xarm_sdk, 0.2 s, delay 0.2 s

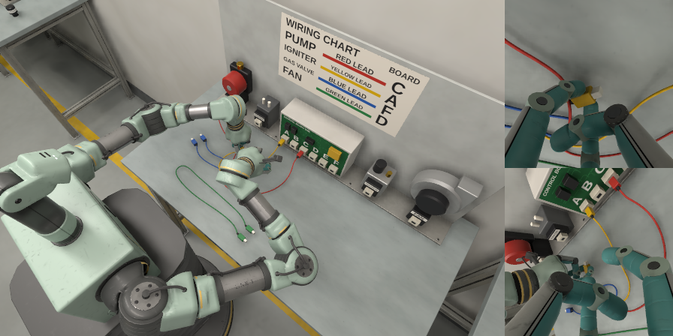R 555 -58 1057, 70 28 -66, -62 -22 -75, 36, tips 0 28 102, 22 12 147, -21 12 146. L 602 86 906, 9 -5 -99, 86 -50 11, 22, tips 0 -28 103, 14 -5 150, -13 -5 149. Base. Camera 155 -455 1896, 35 39 -85, 71 -71 -3
right.set_servo_cartesian([554.6, -57.5, 1057.1, -131.0, 1.2, -68.9])
right.set_gripper_position(215)
right.move_thumb(0.0, 28.4, 102.3)
right.move_index(21.7, 12.4, 146.8)
right.move_middle(-21.5, 12.0, 146.0)
left.set_servo_cartesian([602.0, 85.6, 906.5, 173.9, 0.0, 59.9])
left.set_gripper_position(133)
left.move_thumb(0.0, -28.5, 102.5)
left.move_index(14.4, -4.8, 149.9)
left.move_middle(-12.9, -4.6, 148.8)
base.move(0.0, 0.0, 0.0)

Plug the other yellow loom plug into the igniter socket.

right.set_servo_cartesian([553.9, -56.1, 1057.5, -131.0, 1.1, -68.9])
right.set_gripper_position(213)
right.move_thumb(0.0, 28.3, 102.1)
right.move_index(21.3, 12.3, 146.0)
right.move_middle(-21.4, 11.9, 146.1)
left.set_servo_cartesian([597.8, 88.1, 954.8, 143.9, 0.4, 59.5])
left.set_gripper_position(44)
left.move_thumb(0.0, -28.7, 102.3)
left.move_index(3.3, -2.4, 145.7)
left.move_middle(-1.6, -3.2, 144.5)
base.move(0.0, 0.2, 0.0)
